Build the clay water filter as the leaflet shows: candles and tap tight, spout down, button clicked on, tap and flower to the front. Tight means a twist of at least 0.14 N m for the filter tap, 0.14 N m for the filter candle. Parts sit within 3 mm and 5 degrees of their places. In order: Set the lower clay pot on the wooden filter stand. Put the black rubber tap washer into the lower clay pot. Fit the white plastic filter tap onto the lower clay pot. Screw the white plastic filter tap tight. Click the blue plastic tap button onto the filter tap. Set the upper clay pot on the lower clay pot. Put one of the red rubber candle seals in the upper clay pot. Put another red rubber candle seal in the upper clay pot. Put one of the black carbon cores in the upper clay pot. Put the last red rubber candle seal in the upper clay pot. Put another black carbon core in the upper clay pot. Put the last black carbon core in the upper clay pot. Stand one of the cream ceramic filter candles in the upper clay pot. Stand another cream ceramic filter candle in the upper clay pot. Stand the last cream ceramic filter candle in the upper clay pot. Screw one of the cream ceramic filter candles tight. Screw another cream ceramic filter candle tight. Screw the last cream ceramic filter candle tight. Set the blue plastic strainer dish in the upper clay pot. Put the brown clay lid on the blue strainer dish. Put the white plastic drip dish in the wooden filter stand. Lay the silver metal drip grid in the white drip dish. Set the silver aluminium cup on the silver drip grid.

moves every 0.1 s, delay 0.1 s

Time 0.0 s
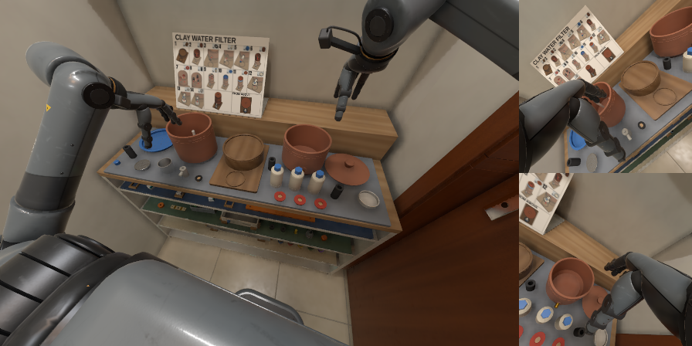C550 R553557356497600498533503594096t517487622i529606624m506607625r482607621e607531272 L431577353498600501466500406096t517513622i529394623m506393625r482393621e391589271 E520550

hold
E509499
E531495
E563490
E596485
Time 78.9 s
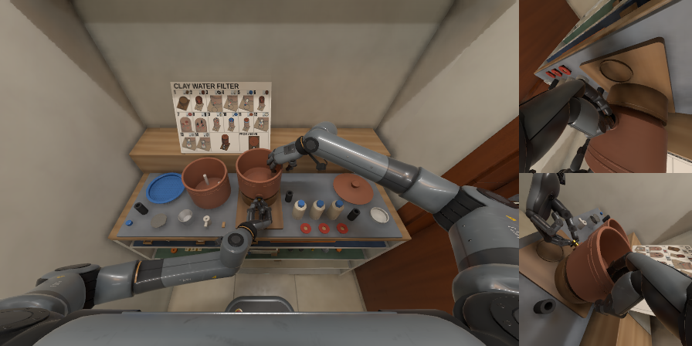C550 R524630365502597523400503499036t517520623i526573625m506574624r485573621e605577289 L499648334502499600430429501002t517461622i524443623m506442623r487460564e405607259 E500550

Lt500499500r500500497
Lm500501500
Lt500499500r500499498
L500500501t500498500i500501500
Lr500499500
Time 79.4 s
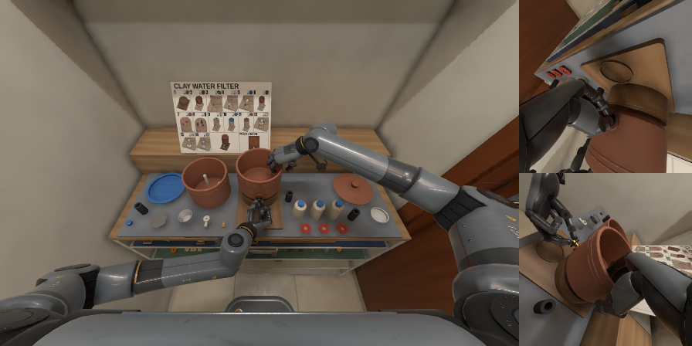C550 R524630365502597523400503499036t517520623i526573625m506574624r485573621e605577289 L499648334502499600430429501002t517461623i524443624m506442624r487459561e405607259 E500550

Lt500499500i500501500r500501501
Lt500501500i500499500m500499500
L500500502
hold
L500500503
L500500504
L500500505
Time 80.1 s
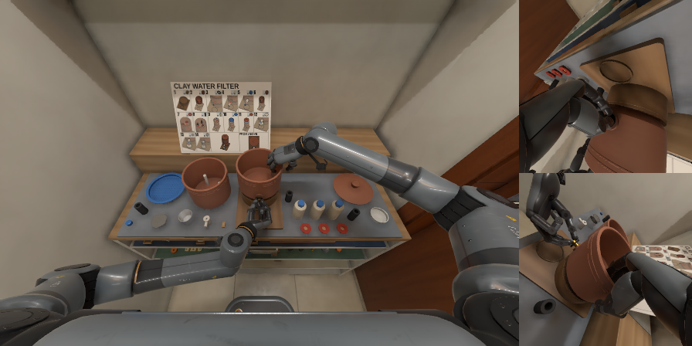C550 R524630365502597523400503499036t517520623i526573625m506574624r485573621e605577289 L499648334502499600430429501004t518462623i524442624m506441624r487460561e405607259 E500550

L500500506
L500500507
L500499506
L500499506
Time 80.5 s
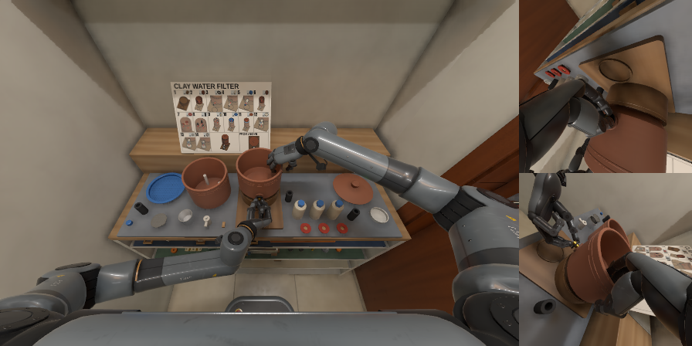C550 R524630365502597523400503499036t517520623i526573625m506574624r485573621e605577289 L499648335502499600430429501005t518463623i524442624m506440624r487460561e405607260 E500550

Lt499500499
Lt499499499
Lm500502499
Lt499498499m500503499
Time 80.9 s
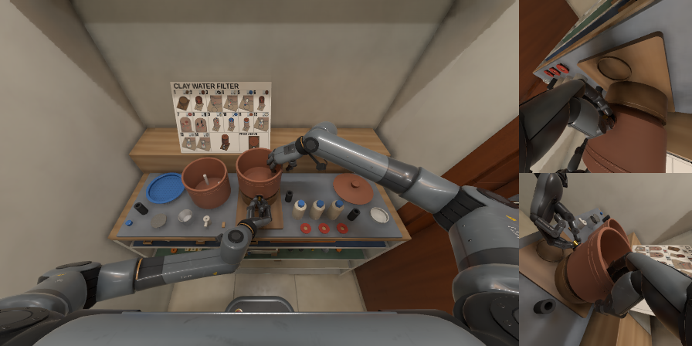C550 R524630365502597523400503499036t517520623i526573625m506574624r485573621e605577289 L499648336502499600430429501006t518464622i524442624m506439624r487460561e405607260 E500550

hold
Li500499500
L500500500
L500500499t499500500i500497500m500500499
L500500497
L500500494500499500500t499501500i500497500m500499499
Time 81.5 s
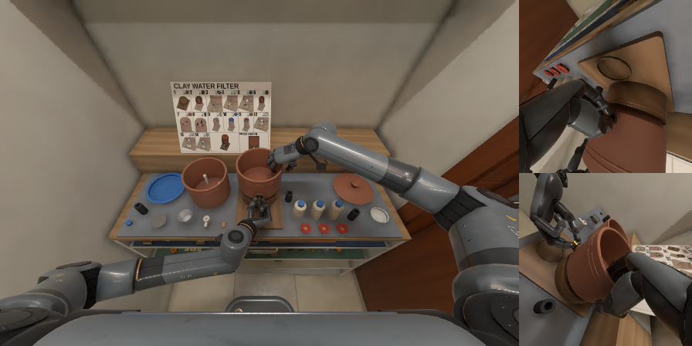C550 R524631364502597523400503499036t517520623i526573625m506574624r485573621e605577289 L499648336502499600430429501008t517464622i525440624m506439624r487460561e405607259 E500550

L499500490498498499500t499507501i500495501m500496500r500500502
L498499486497498498500i500497501r500500503
L497499484495497497500t500510501i501493501m500492501r500500504
L495499484493496496500t501504500i500497500m500498501
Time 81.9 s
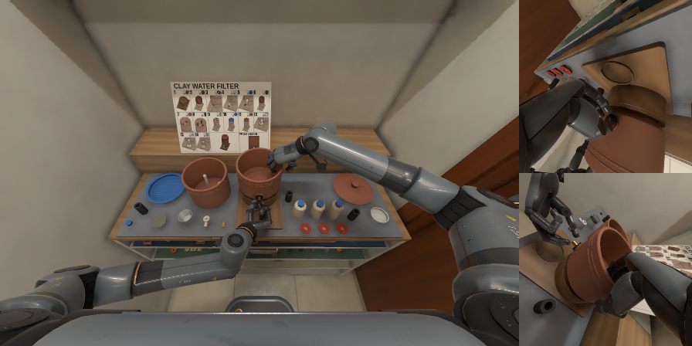C550 R524631365502597523400503499036t517520623i526573625m506574624r485573621e604577289 L498648331499502600428430501018t516470623i525436625m506435624r487460564e404608256 E500550

L493499485491495495500t501508500i501493500m500494501r500500502
L491499487490494494500t500502500i500498500m500499500e492497494
L489499490490493494500t500506500i501494500m500494500r500500501
L487499494489493494500t500502500i500498500m500498500
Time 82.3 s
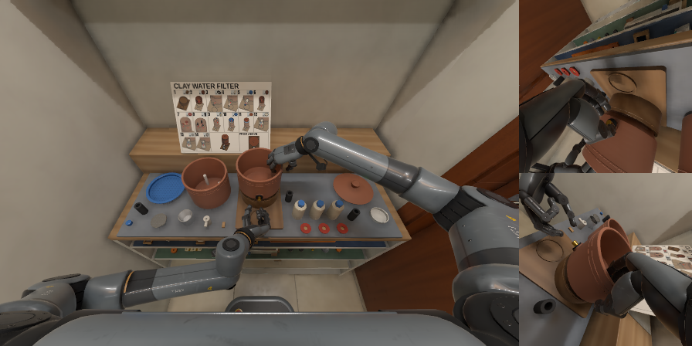C550 R524630365502597523400503499036t517520623i526573625m506574624r485573621e605577289 L495648325492517598423437505030t517476623i526430625m506430624r487460566e401606253 E500550

L486499497488493493500t500504500i500497500m500496500
L484499499488493493500i500498500
L484499500488493493500
L484499500487493493500m500499500
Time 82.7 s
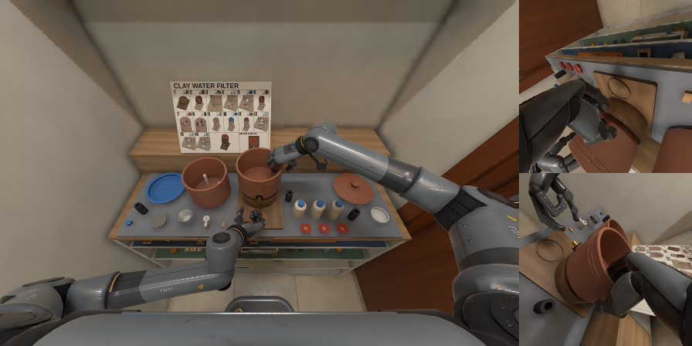C550 R524630365502597523400503499036t517520623i526573625m506574624r485573621e605577289 L488648323485535592416446507037t517480623i526426625m506426624r487460567e396602251 E500550

L483499500487492493500t500501500
L483499501488492493500i500499500
L483499501488493493500
L483499501488493493500t500501500m500499500
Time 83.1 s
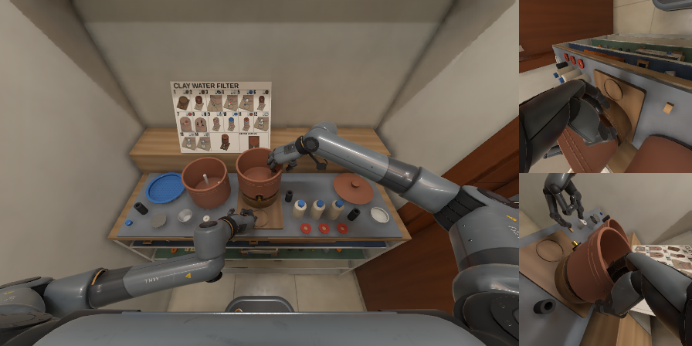C550 R524630365502597523400503499036t517520623i526573625m506574624r485573621e605577289 L481648322480554582410458506039t517481623i526425625m506425624r487460567e391597250 E500550

L483499501488492493500
L484499501487493493500t500501500i500499500
L484499501487493493500
L483500501488492493500t500501500
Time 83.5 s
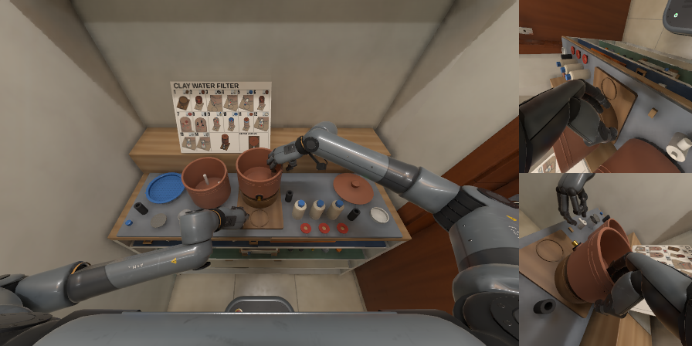C550 R524630365502597523400503499036t517520623i526573625m506574624r485573621e605577289 L474648322479571567405469503040t517481623i526425625m506425625r487460567e386589251 E500550

L482500501488493493500
L482500501487493493500m500499500
L483499501487493493500
L483499501488493493500t500501500i500499500
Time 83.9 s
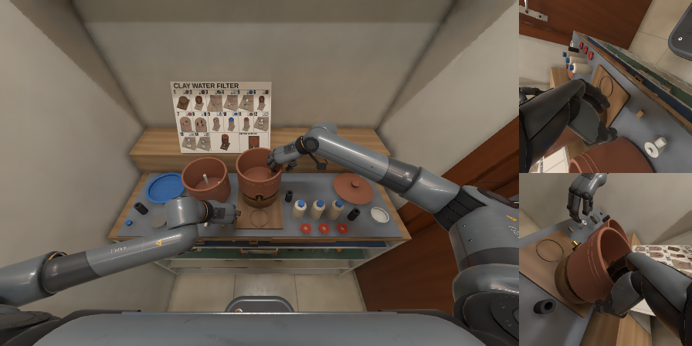C550 R524630365502597523400503499036t517520623i526573625m506574624r485573621e605577289 L466648322481584550402480497041t517482623i526424625m506424625r487460567e381580251 E500550

L483500501488493493500
L482500501487493493500m500499500
L482500502487492493500
L482501501487492493500t500501500
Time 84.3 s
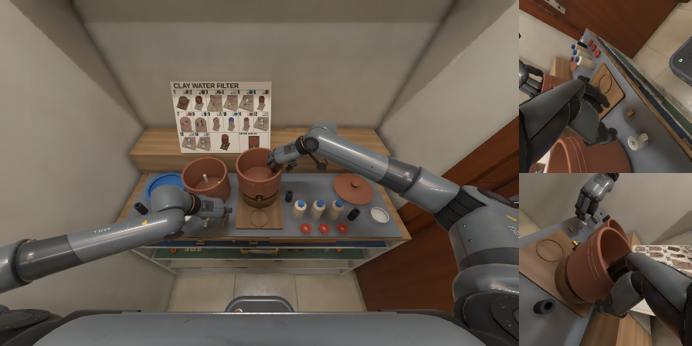C550 R524630365502597523400503499036t517520623i526573625m506574624r485573621e605577289 L459648321487594532401490489043t517483623i526423625m506423625r487460567e378570252 E500550

L483502502488493494500
L484504502489494494500
L486507503490495494500
L489510504491495495500
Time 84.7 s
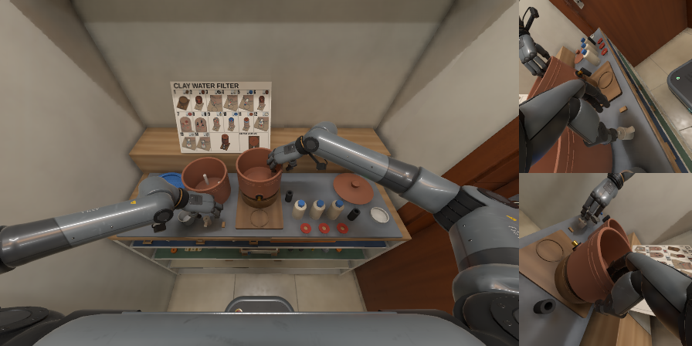C550 R524630365502597523400503499036t517520623i526573625m506574624r485573621e605577289 L451650322494599514402497480044t516483623i526423625m506423625r487460567e377565253 E500550

L492513506493496496500
L494515506495497498500
L495516505497498499500
L497516504498499499500
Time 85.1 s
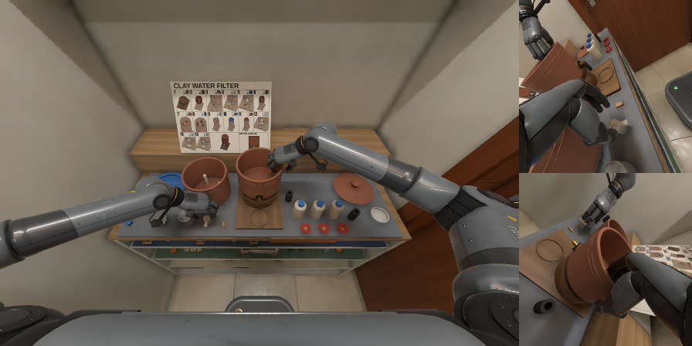C550 R524630364502597523400503499036t517520623i526573625m506574624r485573621e605577289 L448656324499600504403500475044t516484623i526423625m506423625r487460567e379569255 E500550

L499515503499499499500
L499514501
L499513500
L500512500500500500500
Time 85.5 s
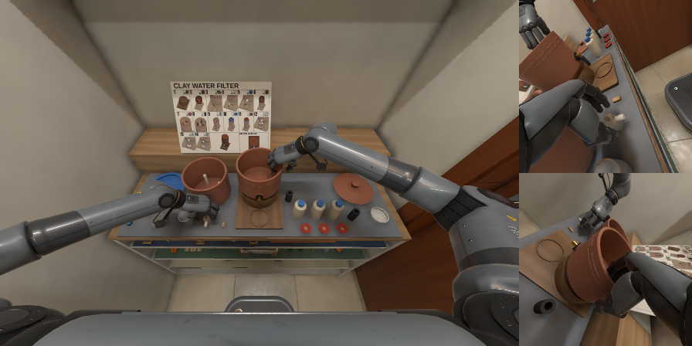C550 R524630364502597523400503499036t517520623i526573625m506574624r485573621e605577289 L447662325500600502404500474044t516484623i526423625m506423625r487460567e380574256 E500550

L501510500
L500508500
L500506500
L500503500
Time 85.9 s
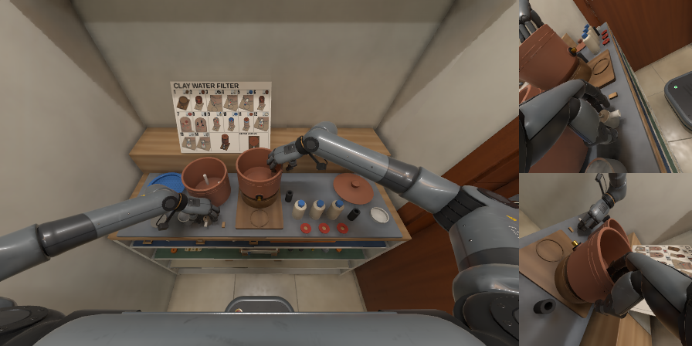C550 R524630364502597523400503499036t517520623i526573625m506574624r485573621e605577289 L448667325500600502404500474044t516484623i526423625m506423625r487460567e381576256 E500550

L500501500
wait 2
Lt500497500i500503500m500503500
Lt500495500i500505500m500505500
Li500505500m500505500
